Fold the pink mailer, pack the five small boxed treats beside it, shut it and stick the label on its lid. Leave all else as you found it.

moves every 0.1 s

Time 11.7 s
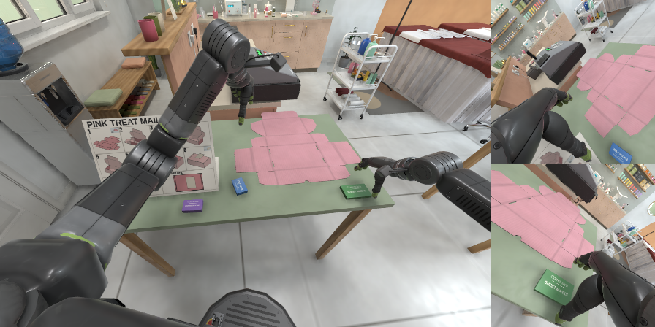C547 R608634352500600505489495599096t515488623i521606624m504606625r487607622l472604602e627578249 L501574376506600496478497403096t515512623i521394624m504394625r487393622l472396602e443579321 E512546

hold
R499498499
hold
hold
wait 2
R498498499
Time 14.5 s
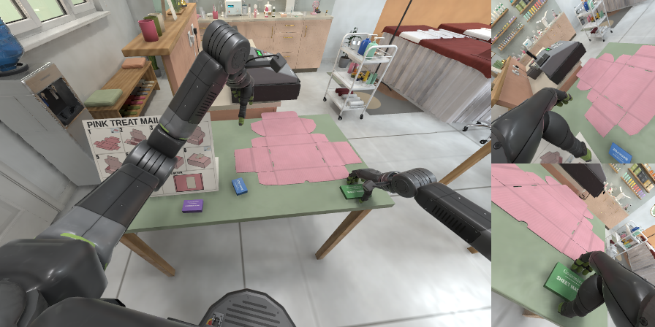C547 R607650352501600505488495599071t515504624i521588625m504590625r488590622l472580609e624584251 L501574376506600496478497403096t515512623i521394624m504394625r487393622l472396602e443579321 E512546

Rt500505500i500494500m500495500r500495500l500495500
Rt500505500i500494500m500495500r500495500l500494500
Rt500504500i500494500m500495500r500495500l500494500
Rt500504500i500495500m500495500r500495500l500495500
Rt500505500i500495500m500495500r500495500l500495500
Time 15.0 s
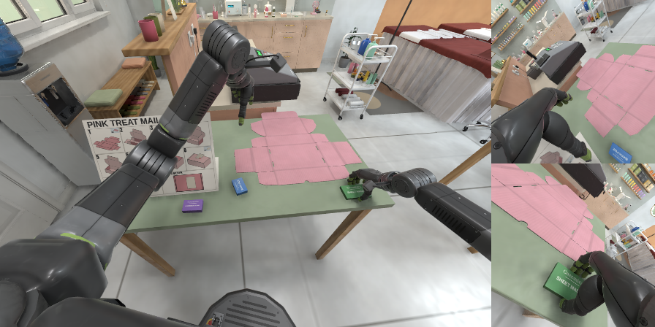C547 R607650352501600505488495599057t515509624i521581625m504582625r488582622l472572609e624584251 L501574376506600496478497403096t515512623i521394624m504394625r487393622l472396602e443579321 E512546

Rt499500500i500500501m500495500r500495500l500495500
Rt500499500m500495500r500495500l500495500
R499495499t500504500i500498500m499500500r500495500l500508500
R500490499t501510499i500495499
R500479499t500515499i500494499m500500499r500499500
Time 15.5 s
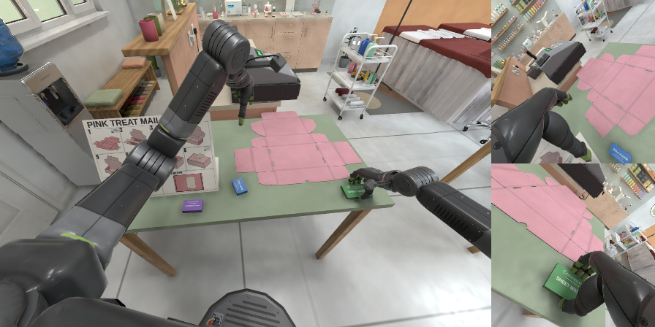C547 R607648352501600505488495599055t516509624i521579626m503580626r488578622l472575609e624584251 L501574376506600496478497403096t515512623i521394624m504394625r487393622l472396602e443579321 E512546

R500468500m501497499
R500469500t500514499i500492499m501496499l500499500
R499482500
hold
hold
hold
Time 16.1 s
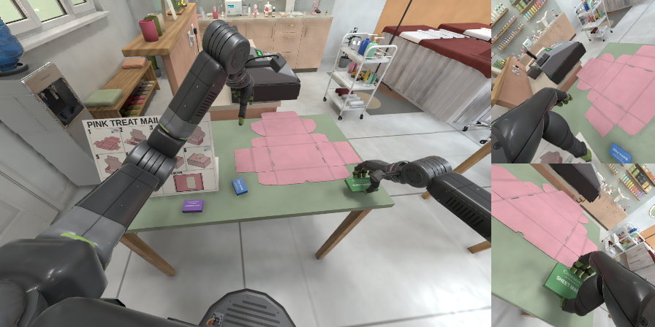C547 R608638353501600505488495599054t516511624i521580625m504580625r488579622l472576609e626580250 L501574376506600496478497403096t515512623i521394624m504394625r487393622l472396602e443579321 E512546

R487485497
R474474495500501500500
R460478493
R452494492500501500500e496503508
R446503492499501500500e492508513
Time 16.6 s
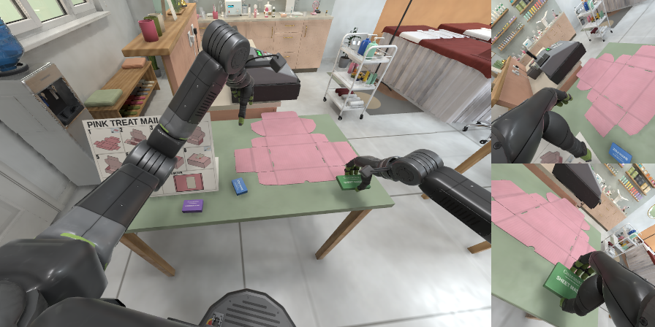C547 R594632350501600506489495599054t516511624i521580625m504580625r488579622l472576609e626579252 L501574376506600496478497403096t515512623i521394624m504394625r487393622l472396602e443579321 E512546

R445504494500502500500e488512516
R445504493500502500500e486514517
R447505490
R448504490500501500500
R448503491500502500500
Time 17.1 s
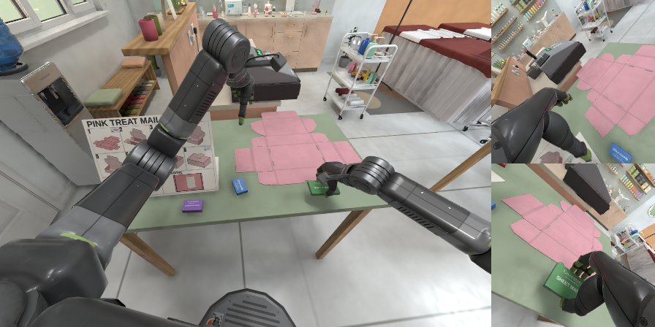C547 R567634346501600505492495600054t516511624i521580625m504580625r488579622l472576609e619586260 L501574376506600496478497403096t515512623i521394624m504394625r487393622l472396602e443579321 E512546

R446502492
R445502492500501500500
R446502493500501500500e470514525
R448502494500502500500e468512524
R447502494e464513524
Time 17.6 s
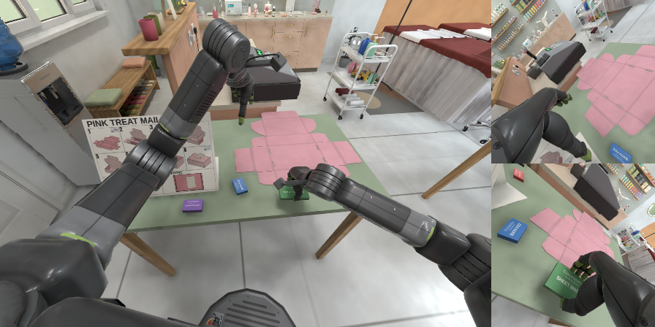C547 R540636343501600505495495600054t516511624i521580625m504580625r488579622l472576609e604594271 L501574376506600496478497403096t515512623i521394624m504394625r487393622l472396602e443579321 E512546

R446504494500502500500e460514523
R444504493e457513522
R446504493500501500500e457511519
R458515494500501500500e464512510
R473528496e475514501
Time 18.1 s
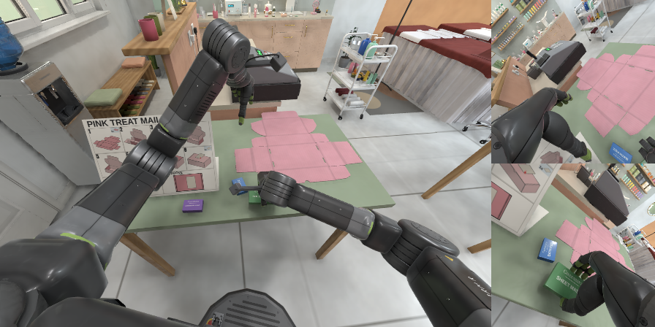C547 R515640340502600505498495600054t516511624i521580625m504580625r488579622l472576609e585601281 L501574376506600496478497403096t515512623i521394624m504394625r487393622l472396602e444579321 E512546

R487529497
R497520498
R501509499
Rt499513499m499497500r501497499
hold
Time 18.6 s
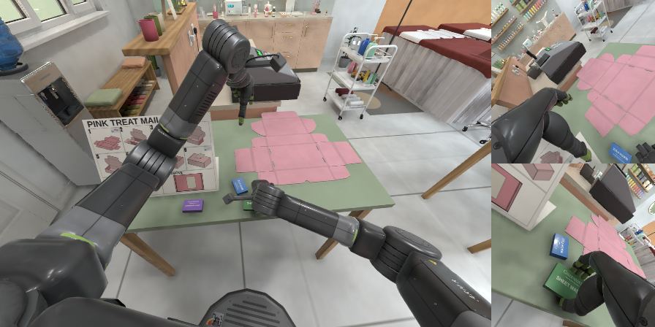C547 R511649340501600505498495600054t515511624i521579625m503580625r488578621l472576609e581605279 L501574376506600496478497403096t515512623i521394624m504394625r487393622l472396602e443579321 E512546

hold
hold
R501499499
R502500499
R502500499
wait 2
Rr500499500
hold
Rt500507500i500497500m500498500
Rt500499500i500499500m500499500r500499500
Ri500501500m500501500r500501500l500501500
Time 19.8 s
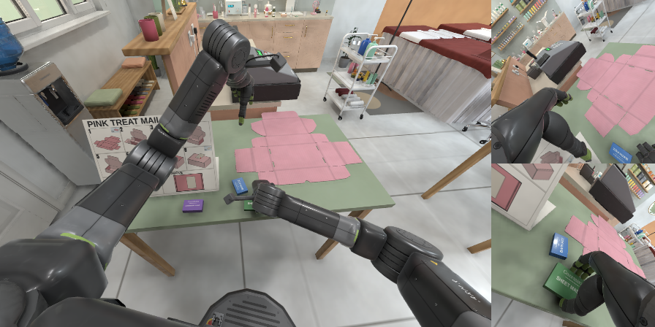C547 R512649340501600505498495600056t515509624i521580625m503580625r488579621l472576609e582605279 L501574376506600496478497403096t515512623i521394624m504394625r487393622l472396602e443579321 E512546

Rt500499500i500502500m500502500r500502500l500502500
Rt500498500i500503500m500503500r500503500l500503500
Rt500497500i500503500m500503500r500503500l500504500
Rt500493500i500508500m500509500r500510500l500512500
Rt500492500i500511500m500511500r500512500l501513499
Rm501509500
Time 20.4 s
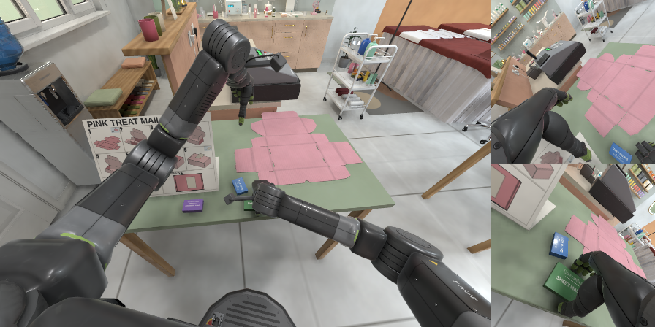C547 R512650339501600505498495600075t515501625i521591626m503591626r488591621l472591609e582605279 L501574376506600496478497403096t515512623i521394624m504394625r487393622l472396602e443579321 E512546

Ri500504500r499505500l501506498
hold
hold
R501492499t500501500
R501479499500499500500
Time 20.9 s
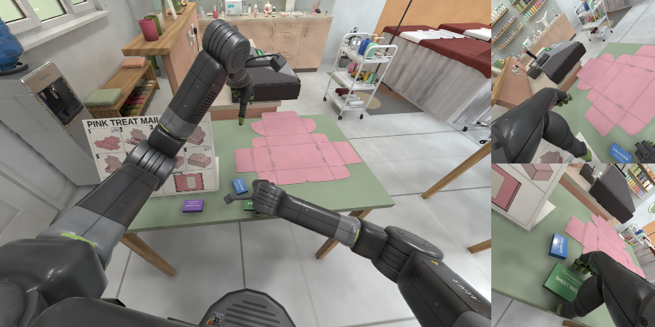C547 R512648339501600505498495600079t515500624i521593625m504593625r487594622l473594607e582604279 L501574376506600496478497403096t515512623i521394624m504394625r487393622l472396602e443579321 E512546

R502464498500497500500
R502453496500495500500e508480512
R508451492499494500500e515477510
R518455488499492500500
R530468483499492499500
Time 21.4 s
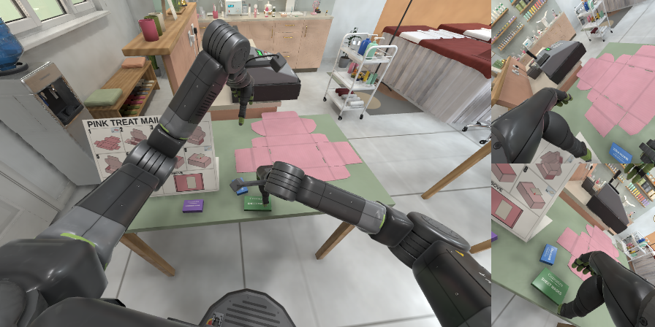C547 R517626336501600505487495599078t515500624i521593626m504594625r487594622l473594607e588596282 L501574376506600496478497403096t515512623i521394624m504394625r487393622l472396602e444579321 E512546

R540483478499492499500
R545494475499493500500
R547498475499493500500
R547497476499493500500e547486461
R547495476499494500500e545481458
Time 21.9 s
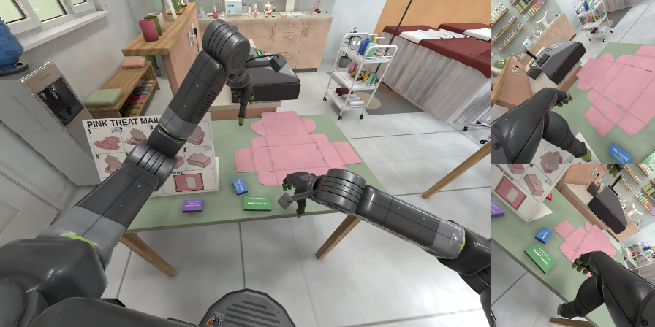C547 R539623325501600504475497597078t515500624i521593626m504594625r487594622l473594607e610591268 L501574376506600496478497403096t515512623i521394624m504394625r487393622l472396602e443579321 E512546

R546493476499494500500e542477456
R546489477499493500500
R544486477499493500500
R542484476499494500500
R542483474499494500500
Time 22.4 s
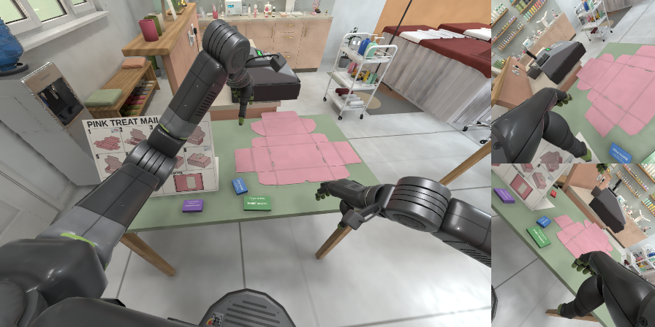C547 R562617313501600503464498593078t515500624i521593626m504594625r487594622l473594607e629577243 L501574376506600496478497403096t515512623i521394624m504394625r487393622l472396602e443579321 E512546

R543483474499493500500
R534487480499495500500
R518493490
hold
hold
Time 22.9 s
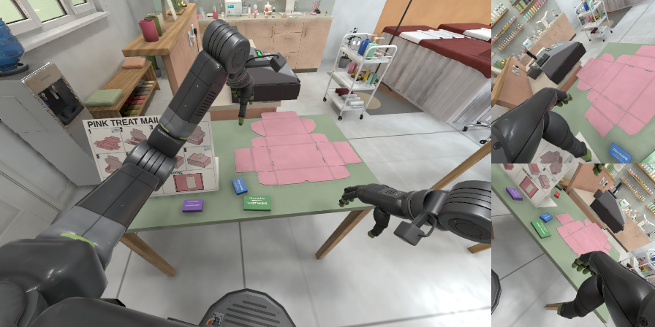C547 R573613307500600502459498591078t515500624i521593626m504594625r487594622l473594607e635565226 L501574377506600496478497403096t515512623i521394624m504394625r487393622l472396602e443579322 E512546

hold
hold
hold
R498499499
hold
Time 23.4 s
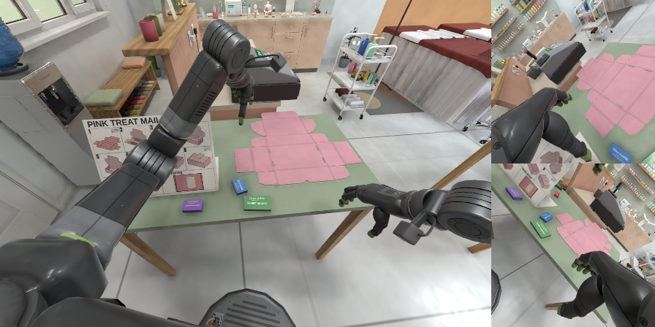C547 R573613307500600502459498591078t515500624i521593626m504594625r487594622l473594607e635566227 L501574377506600496478497403096t515512623i521394624m504394625r487393622l472396602e443579322 E512546

hold
hold
B501498501
B502493504
B505485508
B508476513
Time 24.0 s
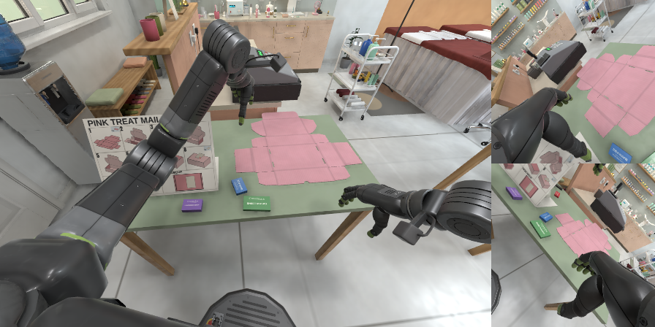C547 R574613307501600502459499591078t515500624i521593626m504594625r487594622l473594607e636566227 L501574377506600496478498403096t515512623i521394624m504394625r487393622l472396602e444579322 E512546

B512467517
B514460521
B517454524
B518449527
B520444530
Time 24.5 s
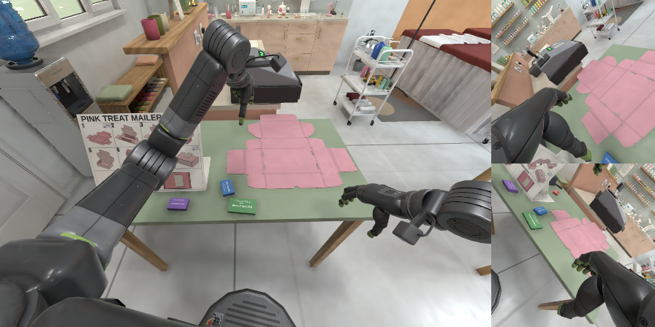C547 R573613307500600502459499591078t515500624i521593625m504594625r487594622l473594607e635566227 L501574377506600496478497403096t515512623i521394624m504394625r487393622l472396602e443579322 E512546

B522441532
B523438534
B523437534
B523437533
B523438533
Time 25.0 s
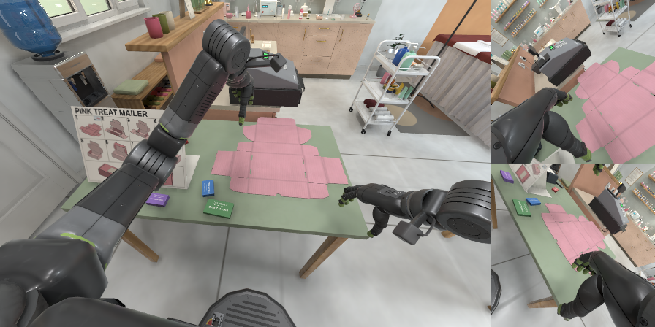C547 R573613307500600502459498591078t515500624i521593626m504594625r487594622l473594607e635566227 L501574377506600496478497403096t515512623i521394624m504394625r487393622l472396602e443579322 E512546

B522440532
B520443531
B519448528
B517453525
B514460521
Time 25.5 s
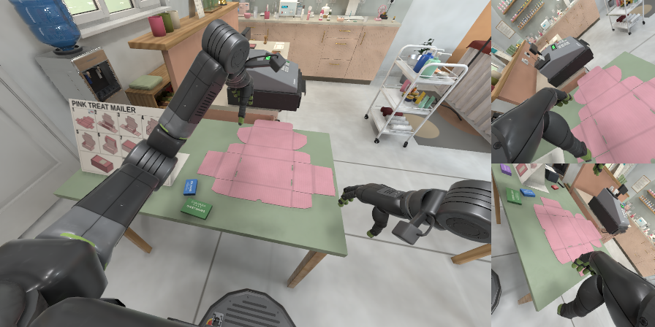C547 R573613307500600502459498591078t515500624i521593626m504594625r487594622l473594607e634566227 L500574377506600496478497403096t515512623i521394624m504394625r487393622l472396602e442579322 E512546

B511467518
B509475514
B506483509
B503491504
hold
